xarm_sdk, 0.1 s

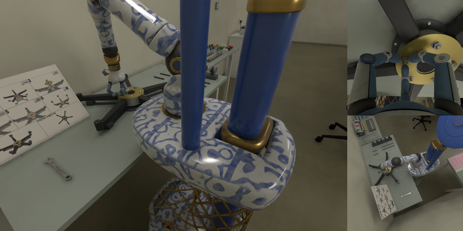R 532 -77 853, 1 -1 -100, -42 -91 0, 21, tips 0 -18 133, 16 9 133, -16 9 133. Base. Camera -230 452 1296, 49 -66 -56, -82 -58 -3
arm.set_servo_cartesian([531.5, -77.3, 852.6, 179.8, -0.6, -24.7])
arm.set_gripper_position(123)
arm.move_thumb(0.0, -18.4, 132.7)
arm.move_index(16.1, 8.7, 132.8)
arm.move_middle(-15.8, 9.1, 132.6)
base.move(0.0, 0.0, 0.0)

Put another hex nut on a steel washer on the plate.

arm.set_servo_cartesian([530.6, -77.2, 857.3, 179.8, -0.6, -24.7])
arm.set_gripper_position(122)
arm.move_thumb(0.0, -18.4, 132.3)
arm.move_index(15.8, 8.8, 132.7)
arm.move_middle(-15.8, 9.0, 132.5)
base.move(0.0, -0.1, 0.0)
